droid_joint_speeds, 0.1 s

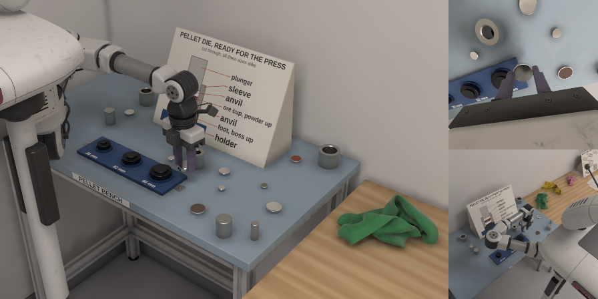R joints -46 97 88 132 84 87 101, 575 -124 68, 2 1 -100, -13 -99 -1, 38. Torso joints 631. Base. Camera -449 -1058 992, 66 52 -54, 62 -79 0

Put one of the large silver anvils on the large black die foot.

[-0.58, 0.01, -0.01, 0.29, -0.02, 0.01, -0.09, 0.72, 0.000, 0.000, 0.000, 0.00]
